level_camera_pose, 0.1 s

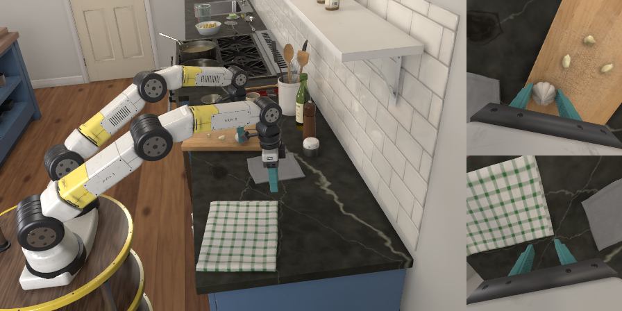R 75 838 1208, 7 100 -1, 11 0 99, 50. L -33 893 1646, 0 100 0, -9 0 100, 55. Camera 939, -4 51 86, 100 7 0
R519710552507600499511500599050 L492723661500600500491500600055

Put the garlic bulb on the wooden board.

L492723661500600500491500600078
